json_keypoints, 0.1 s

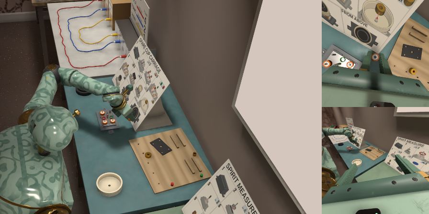R 261 -312 326, 68 70 -22, 74 -63 24, 110. L 526 364 92, 48 16 -86, 31 -95 0, 23. Base. Camera 87 -950 1347, 31 69 -65, 94 -34 8
{"right": {"points": [180.0, -396.5, 351.9, 213.5, -271.1, 309.9, 309.1, -353.5, 341.1]}, "left": {"points": [469.3, 345.0, 195.7, 533.2, 343.8, 91.9, 519.8, 384.4, 92.0]}, "base": [0.0, 0.0, 0.000]}

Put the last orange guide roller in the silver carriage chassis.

{"right": {"points": [179.9, -396.6, 351.9, 213.5, -271.2, 309.9, 309.0, -353.7, 341.1]}, "left": {"points": [446.1, 389.8, 195.2, 506.1, 401.3, 91.4, 499.1, 420.3, 91.5]}, "base": [0.0, -0.1, 0.000]}
